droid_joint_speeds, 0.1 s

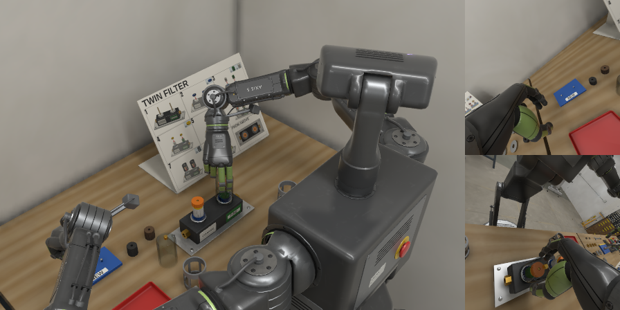R joints 94 31 -109 74 -45 81 76, 462 -133 953, 1 1 -100, -74 68 0, 57, tips 15 11 125, 24 83 126, 6 83 126, -10 40 61, -22 41 54. L joints 85 79 -83 125 62 -67 51, 443 316 1024, 0 0 -100, -100 1 0, 35, tips 15 -22 124, 24 -72 125, 7 -72 126, -10 -40 66, -21 -39 60. Torso joints 455. Base. Camera -261 610 1862, 53 -57 -62, -73 -69 1

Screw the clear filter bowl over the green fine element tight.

[-0.01, -0.54, -0.01, -0.37, -0.46, 0.92, -1.45, 0.42, 0.001, 0.014, 0.000, 0.000, 0.000, 0.000, 0.000, 0.000, 0.000, 0.000, 0.000, 0.000, 0.000, 0.000, 0.000, 0.00, 0.01, 0.00, 0.01, 0.00, 0.00, 0.00, 0.63, 0.000, 0.000, 0.000, 0.000, 0.000, 0.000, 0.000, 0.000, 0.000, 0.000, 0.000, 0.000, 0.000, 0.000, 0.000, 0.000, 0.000, 0.000, 0.00]
